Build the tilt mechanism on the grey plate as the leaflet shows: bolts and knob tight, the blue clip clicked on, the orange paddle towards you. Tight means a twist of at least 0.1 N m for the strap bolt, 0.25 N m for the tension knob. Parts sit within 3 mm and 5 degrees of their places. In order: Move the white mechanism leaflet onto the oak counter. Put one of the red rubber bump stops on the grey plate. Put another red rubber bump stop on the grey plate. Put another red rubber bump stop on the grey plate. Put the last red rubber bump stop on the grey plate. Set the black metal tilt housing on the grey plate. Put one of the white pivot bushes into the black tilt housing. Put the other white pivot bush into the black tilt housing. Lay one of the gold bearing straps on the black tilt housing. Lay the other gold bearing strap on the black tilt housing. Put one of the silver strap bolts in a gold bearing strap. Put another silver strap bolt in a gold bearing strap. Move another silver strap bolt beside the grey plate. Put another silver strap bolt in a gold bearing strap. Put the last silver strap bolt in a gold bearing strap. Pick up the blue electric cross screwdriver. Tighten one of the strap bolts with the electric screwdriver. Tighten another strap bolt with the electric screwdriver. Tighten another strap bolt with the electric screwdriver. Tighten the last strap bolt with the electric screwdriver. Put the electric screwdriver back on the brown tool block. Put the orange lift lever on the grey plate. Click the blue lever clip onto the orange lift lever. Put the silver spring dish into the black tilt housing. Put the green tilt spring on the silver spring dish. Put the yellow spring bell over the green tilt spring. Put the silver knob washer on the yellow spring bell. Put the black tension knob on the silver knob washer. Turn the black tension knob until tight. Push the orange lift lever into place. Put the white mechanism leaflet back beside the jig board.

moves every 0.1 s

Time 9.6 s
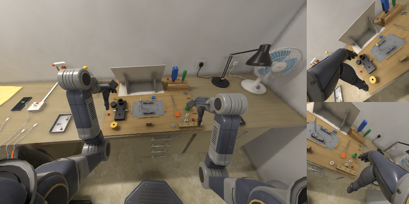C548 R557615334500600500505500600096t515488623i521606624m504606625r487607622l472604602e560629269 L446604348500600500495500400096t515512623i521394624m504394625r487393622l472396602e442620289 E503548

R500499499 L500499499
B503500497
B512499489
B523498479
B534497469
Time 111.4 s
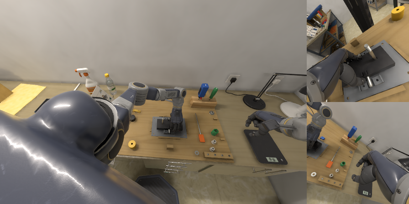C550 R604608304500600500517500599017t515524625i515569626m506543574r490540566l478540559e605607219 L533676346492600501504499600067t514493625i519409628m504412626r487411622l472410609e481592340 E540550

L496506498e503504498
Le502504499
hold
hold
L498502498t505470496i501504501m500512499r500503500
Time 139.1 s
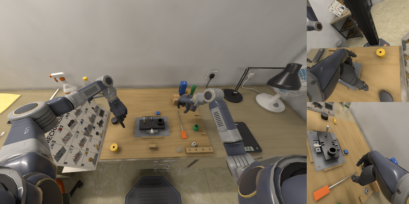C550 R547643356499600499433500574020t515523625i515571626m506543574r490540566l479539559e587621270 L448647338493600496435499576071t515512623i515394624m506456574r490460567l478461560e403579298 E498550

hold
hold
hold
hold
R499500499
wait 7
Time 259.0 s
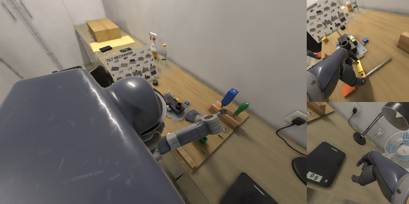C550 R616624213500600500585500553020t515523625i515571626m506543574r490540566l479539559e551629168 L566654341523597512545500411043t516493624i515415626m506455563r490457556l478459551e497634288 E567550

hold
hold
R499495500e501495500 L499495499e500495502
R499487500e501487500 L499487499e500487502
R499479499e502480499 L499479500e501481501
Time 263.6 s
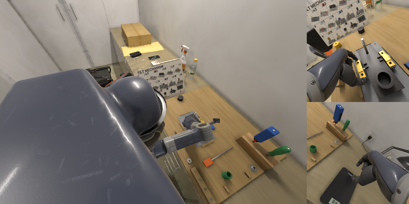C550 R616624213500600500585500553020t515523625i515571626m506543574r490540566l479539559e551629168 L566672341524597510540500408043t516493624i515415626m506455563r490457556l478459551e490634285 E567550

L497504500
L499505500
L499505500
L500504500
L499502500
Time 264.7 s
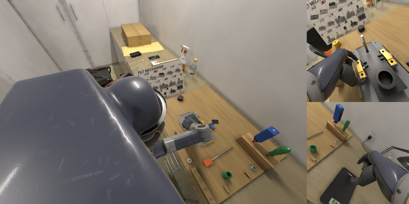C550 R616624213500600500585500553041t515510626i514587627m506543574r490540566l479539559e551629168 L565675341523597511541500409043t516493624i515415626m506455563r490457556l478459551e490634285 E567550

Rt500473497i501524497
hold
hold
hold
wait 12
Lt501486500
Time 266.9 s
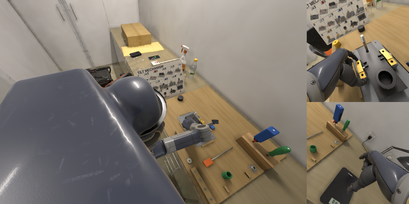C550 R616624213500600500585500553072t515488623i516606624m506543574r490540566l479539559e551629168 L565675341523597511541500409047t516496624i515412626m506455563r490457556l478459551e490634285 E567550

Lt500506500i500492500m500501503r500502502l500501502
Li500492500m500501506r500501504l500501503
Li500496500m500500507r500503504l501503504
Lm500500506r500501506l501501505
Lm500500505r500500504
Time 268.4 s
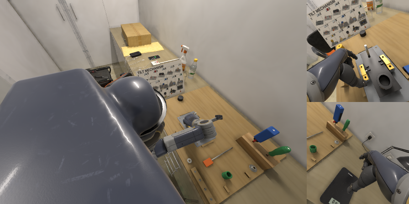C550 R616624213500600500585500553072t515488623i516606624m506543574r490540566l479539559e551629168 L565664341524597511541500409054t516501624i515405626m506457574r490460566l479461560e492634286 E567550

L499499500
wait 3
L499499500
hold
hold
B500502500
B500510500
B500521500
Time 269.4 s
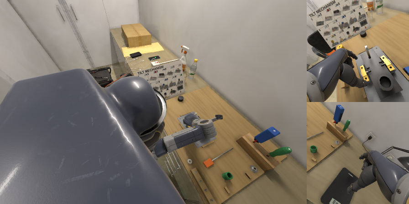C549 R616625214500600501585500553072t515488623i516606624m506543574r490540566l479539559e551629169 L565663342523597511541501409054t516501624i515405626m506457574r490460566l479461560e492634287 E567550

B500533500
B500543501
B500552501
B500558501
B501562500
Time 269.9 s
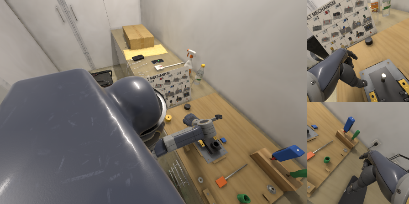C550 R616624213500600500585500553072t515488623i516606624m506543574r490540566l479539559e553629165 L565664341523597511541500409054t516501624i515405626m506457574r490460566l479461560e493634283 E567550

B501564500
B500564501
B500562501
B500557501
B500550500
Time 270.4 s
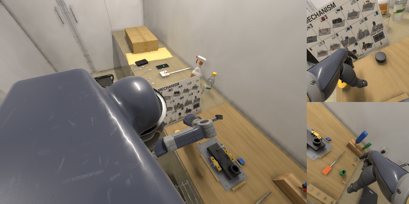C550 R616624213500600500585500553072t515488623i516606624m506543574r490540566l479539559e553629164 L566664340524597510541500409054t516501624i515405626m506457574r490460566l479461560e494634282 E567550

B500541500
B500531500
B500520501
B500509500
hold
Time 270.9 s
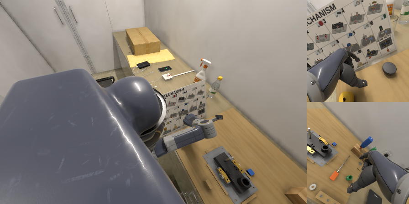C550 R616624213500600500585500553072t515488623i516606624m506543574r490540566l479539559e552629167 L566664340524597510541500409054t516501624i515405626m506457574r490460566l479461560e492634285 E567550

hold
hold
hold
hold
hold
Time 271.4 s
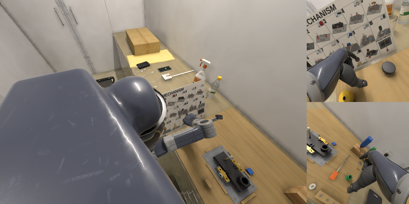C550 R616624213500600500585500553072t515488623i516606624m506543574r490540566l479539559e551629168 L565663341524597510541500409054t516501624i515405626m506457574r490460566l479461560e492634286 E567550

hold
hold
E499500
E488500
E465500
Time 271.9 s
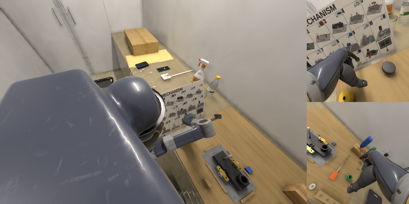C550 R616624216500600500583500555072t515488623i516606624m506543574r490540566l479539559e553629169 L563663342523597511543500410054t516501624i515405626m506457574r490460566l479461560e490634286 E565550

E433500
E401500
E375500
E358500
E352500
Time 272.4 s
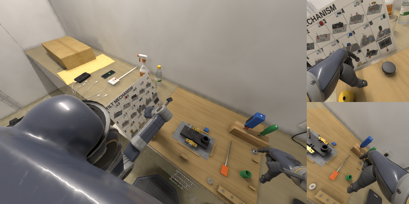C550 R605624283500600500539500592072t515488623i516606624m506543574r490540566l479539559e579629208 L490663358513597522586500449054t516501624i515405626m506457574r490460566l479461560e462634270 E531550

E356500
E372500
E398500
E432500
hold
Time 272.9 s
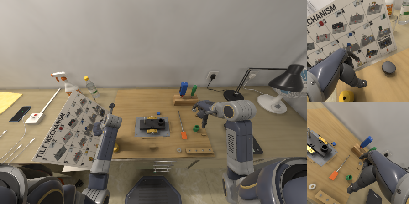C550 R559624332500600500481500598072t515488623i516606624m506543574r490540566l479539559e579629256 L422663330498597526600500506054t516501624i515405626m506457574r490460566l479461560e447634242 E498550

hold
hold
hold
hold
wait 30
R500504496500497500500t500510502i499489502
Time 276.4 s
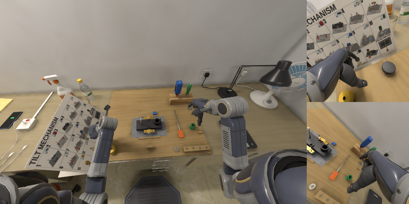C550 R556625334500600500477500597072t515488623i516605624m506543574r490540566l479539559e578629258 L419663328498597526600500509054t516501624i515405626m506457574r490460566l479461560e447634240 E496550

R500510493500493500500t500516501i499482499
R500516489500488500500t500515499i500484497
R499521485500484500500t500511494i500488488
R499524484500482500500t500510487i501489484
R498525484500482500500t501510485i501490488
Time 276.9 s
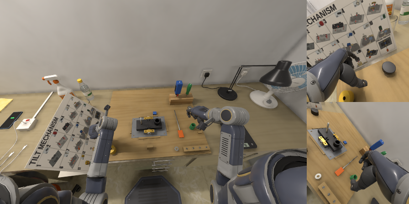C550 R556635327500600500452500588035t515511615i516579611m506543574r490540566l479539559e567633248 L419663328498597526600500509054t516501624i515405626m506457574r490460566l479461560e447634240 E496550

R499525484500482500500t501511488i502490494
R499525484500481500500t501513494i501490499
R499525484500481499500i501494500
R499525484500482499500t501509499i500495500
R500524483500482500500t500497499i500499499
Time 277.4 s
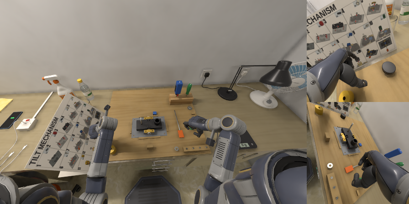C550 R555649319500600500425499567014t517526607i517568608m506543574r490540566l479539559e552634243 L419663328498597526600500509054t516501624i515405626m506457574r490460566l479461560e447634240 E496550

R500524483500482500500t500499499i501495498m500500498r500500498l500500499
R499525484500481500500t501500500i500498500m500501500r500501500l500500501
R499525484500481499500t500503501r500500501l500500501
R500525484500482499500t501504500m500500501r500500501l500500501
R499525484500482500500t500502499i501497499
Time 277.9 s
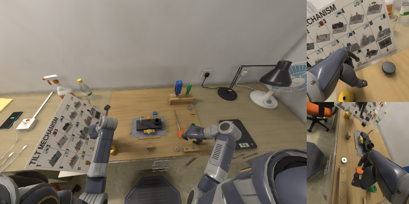C550 R555663310500600501407499537013t517527606i517566608m506544574r490540566l479539560e545634242 L419663328498597526600500509054t516501624i515405626m506457574r490460566l479461560e447634240 E496550

R499524485499483500500t500506497i501493497m500500498r500500497l500500497
R500523487500485500500t500501500i500499500m500500501r500500499l500500499
R500519491500490500500i499502501m500500501r500500501
R500514495500495500500l500500501
R500507498r500500501
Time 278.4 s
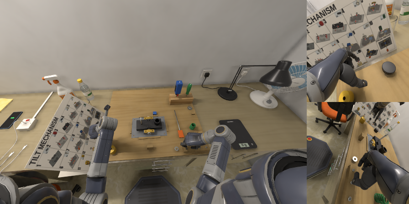C550 R555674306499600500402499518010t518529606i518564608m506543574r490540566l478539559e543633242 L419663328498597526600500509054t516501624i515405626m506457574r490460566l479461560e447634240 E496550

Ri500501500
hold
hold
R498507500500500499500
R496515500499501499500
R497517500
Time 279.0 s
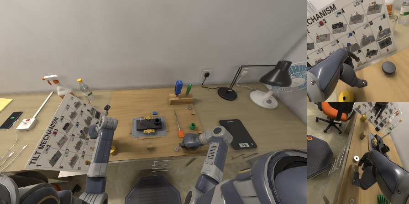C550 R554678306500600499402500519011t518529606i518565608m506543574r490540566l478539559e542633241 L419663328498597526600500509054t516501624i515405626m506457574r490460566l479461560e447634240 E496550

R499513499
R500507499
hold
R500500499
hold
Rt500504500i500496500
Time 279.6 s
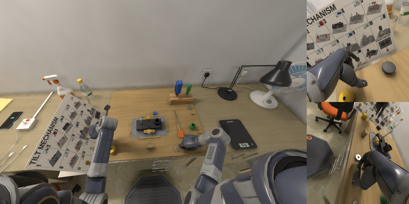C550 R554681306500600499402500519011t518529606i518565608m506543574r490540566l478539559e542633241 L419663328498597526600500509054t516501624i515405626m506457574r490460566l479461560e447634240 E496550

Rt500505500i500495500
hold
Ri501495500
Rt500501500i501495500
Rt500502500i501495500
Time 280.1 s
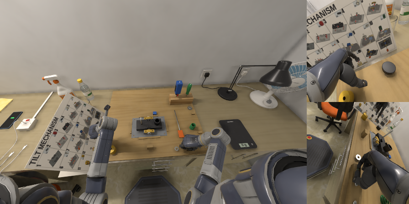C550 R554681306500600499402500519002t518534606i519557608m506543574r490540566l478539559e541633241 L419663328498597526600500509054t516501624i515405626m506457574r490460566l479461560e447634240 E496550

Rt500503500i500495500
Rt500503500i500495500
Rt500500499i500499499
Rt501502498i501497497m500500498r500500498l501500499
Rm500500497r500500497l501500497
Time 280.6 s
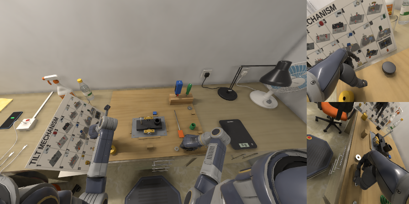C550 R554681306500600499402500519000t518534606i519555608m506543573r490540565l479539559e542633241 L419663328498597526600500509054t516501624i515405626m506457574r490460566l479461560e447634240 E496550

Rt500503499i500497499m500500497r500500497
R501498499t500502499m500500497r500500497
R501494499m500500497l500501498
R500488500r500501498e499500502
R496479502
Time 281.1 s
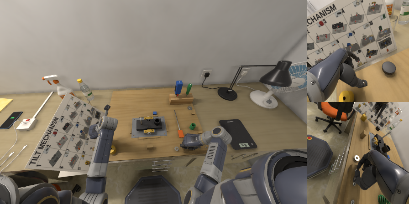C550 R553677306500600500402500519000t518534606i519555608m506543569r490540561l479540555e541633242 L419663328498597526600500509054t516501624i515405626m506457574r490460566l479461560e447634240 E496550

R490473504
R478475510
R467481517
R458491523
R454499525
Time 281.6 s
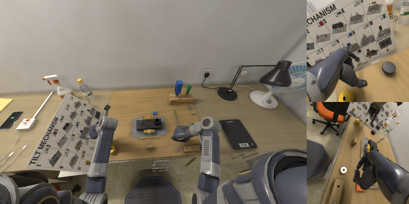C550 R537668315501600499402501519000t518534606i519555608m506543569r490541561l479540555e549634242 L419663328498597526600500509054t516501624i515405626m506457574r490460566l479461560e447634240 E496550

R452502525
R451503525t500503499i501496498m500501499r500501499
R451503526t500504499m500501498l500500499
R451503526i501495497r500501498
R453503525m500500498r499501498l500500498
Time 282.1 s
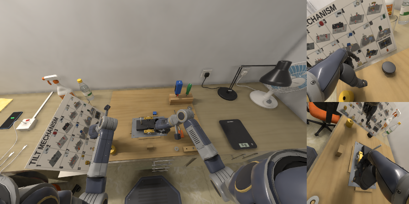C550 R511669329501600498402502519000t517534607i519555608m506544567r490542559l479540554e571631259 L419663328498597526600500509054t516501624i515405626m506457574r490460566l479461560e447634240 E496550

R457504523t501505498m500500498
R469505516i501496498r500500498l500501499
R483506509t501506497r500500499
R494504504
R499500501t500504498i500497499
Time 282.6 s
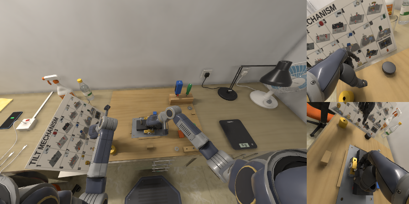C550 R500672335501600499402501519000t517534607i519555608m506544565r490542558l478541552e572627273 L419663327498597526600500509054t516501624i515405626m506457574r490460566l479461560e447634240 E496550

Rm500500501r500500501l501499501
Rm500500502r500499502
R500500500501500500500l501499502
Rm500500502
R500500499500500499500e503498504
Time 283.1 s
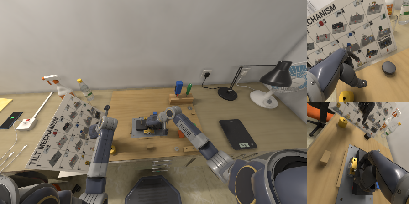C550 R499672335501600500402501519000t517534607i519555608m507544567r490541560l479540554e572627272 L419663327498597526600500509054t516501624i515405626m506457574r490460566l479461560e447634240 E496550

R500501499500500497500
R500503500500500495500
R500504499500500495500
R500504499500500497500
R500504499
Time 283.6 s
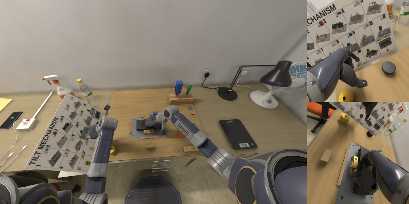C550 R500674335507600499402507519000t517534607i519555608m507544568r490541560l479540554e572626275 L419663327498597526600500509054t516501624i515405626m506457574r490460566l479461560e447634240 E496550

hold
R500501499
hold
hold
hold
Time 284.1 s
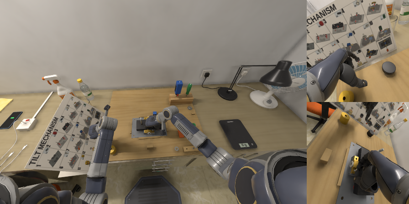C550 R499675335507600500402507519000t517534607i519555608m507544568r490541560l479540554e572626275 L419663327498597526600500509054t516501624i515405626m506457574r490460566l479461560e447634240 E496550

hold
hold
R501502499
R501504499
R500503499
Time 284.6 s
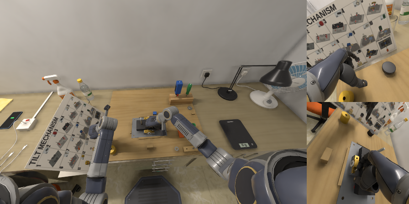C550 R500676335507600499402507519000t517534607i519555608m507544568r490541560l479540554e572626275 L419663327498597526600500509054t516501624i515405626m506457574r490460566l479461560e447634240 E496550

hold
hold
hold
hold
hold
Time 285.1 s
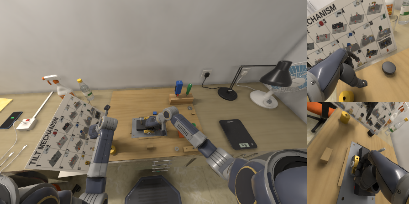C550 R499676335507600499402507519000t517535607i519555609m507544568r490541560l479540554e572626275 L419663327498597526600500509054t516501624i515405626m506457574r490460566l479461560e447634240 E496550

hold
hold
hold
hold
hold
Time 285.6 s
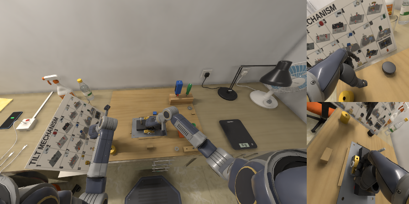C550 R499676335507600500402507519000t517535607i519555609m507544568r490541560l479540554e572626275 L419663327498597526600500509054t516501624i515405626m506457574r490460566l479461560e447634240 E496550

hold
hold
hold
hold
hold
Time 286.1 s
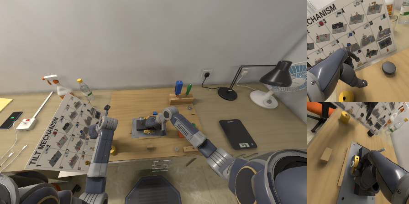C550 R499676335507600500402507519000t517535607i519555609m507544568r490541560l479540554e572626275 L419663327498597526600500509054t516501624i515405626m506457574r490460566l479461560e447634240 E496550

hold
hold
hold
Rt500502499i500497499
Rt500501500i500499500
